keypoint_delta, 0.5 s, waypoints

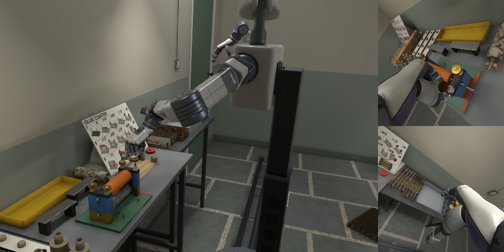R 209 185 1912, 0 100 0, -91 0 40, 96, tips 15 -12 123, 21 106 124, 4 106 125, -13 107 122, -28 104 102. L -202 517 1175, 0 100 0, 80 0 60, 12, tips 15 -28 124, 15 -66 125, 7 -45 62, -10 -43 56, -22 -41 51. Base. Camera 701, 1 30 95, 100 -4 0

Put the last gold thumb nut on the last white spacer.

R500500500 L499505499490501493510501508t501487496i502514496m500501501r500500500l500500500 B500500500
